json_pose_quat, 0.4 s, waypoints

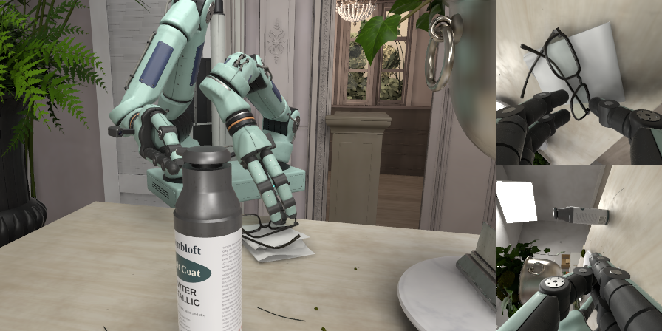R 630 -418 165, 99 2 -14, -14 0 -99, 0, tips 0 20 173, 15 24 191, -15 24 191. L 718 -248 44, 55 13 -83, -78 45 -44, 26, tips 0 25 177, 15 -24 178, -15 -24 178. Camera 1300 -670 294, -84 50 -22, 51 86 0
{"right": {"position": [0.630, -0.418, 0.165], "rotation": [0.469, -0.539, 0.528, -0.459], "gripper": 0.000, "thumb": [0.000, 0.020, 0.173], "index": [0.015, 0.024, 0.191], "middle": [-0.015, 0.024, 0.191]}, "left": {"position": [0.718, -0.248, 0.044], "rotation": [0.279, -0.515, 0.805, -0.095], "gripper": 0.026, "thumb": [0.000, 0.025, 0.177], "index": [0.015, -0.024, 0.178], "middle": [-0.015, -0.024, 0.178]}}

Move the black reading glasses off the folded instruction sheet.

{"right": {"thumb": [0.000, 0.044, 0.152], "index": [0.015, 0.020, 0.191], "middle": [-0.015, 0.021, 0.191]}, "left": {"rotation": [0.278, -0.515, 0.805, -0.095], "gripper": 0.018, "thumb": [0.000, 0.019, 0.177], "index": [0.015, -0.020, 0.179], "middle": [-0.015, -0.019, 0.178]}}
